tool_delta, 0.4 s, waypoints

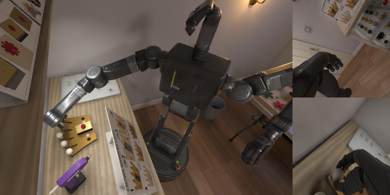R -494 835 482, 0 100 0, -48 0 88, 26, tips 15 21 125, 24 64 125, 6 60 125, -10 41 57, -21 40 52. L 566 735 257, 4 89 -45, 94 11 32, 60, tips 15 -9 124, 21 -84 125, 4 -84 125, -12 -85 122, -27 -84 111. Base. Camera 896, 4 75 66, 100 -5 0

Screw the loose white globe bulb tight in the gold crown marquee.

R500500500500500500499t500500500i500500500m500501500r500500500l500500500 L500500500500500500499t500500500i500501500m500500500r500499500l499497498 B500499500
